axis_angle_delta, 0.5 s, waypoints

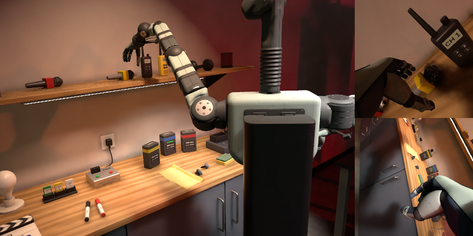R 409 -249 1018, 19 13 -97, 7 99 15, 13, tips 13 22 105, 13 57 105, 5 37 62, -8 34 55. L 520 609 1447, 15 20 -97, -57 -78 -25, 72, tips 13 3 104, 18 -82 105, 3 -81 106, -11 -82 103. Camera -874 138 1514, 95 18 -25, 17 -98 -6

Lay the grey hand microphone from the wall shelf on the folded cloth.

right position: -0.1 -0.5 0.1; rotation: -0.56 0.65 -0.52 0.8; gripper: 1.3; thumb: 0.0 0.0 0.0; index: 0.0 0.0 0.0; middle: 0.0 0.0 0.0; ring: 0.0 0.0 0.0
left position: 0.2 4.2 0.3; rotation: 0.04 -0.11 0.99 3.3; thumb: 0.0 0.0 0.0; index: 0.0 0.0 0.0; middle: 0.0 0.0 0.0; ring: 0.0 0.0 0.0
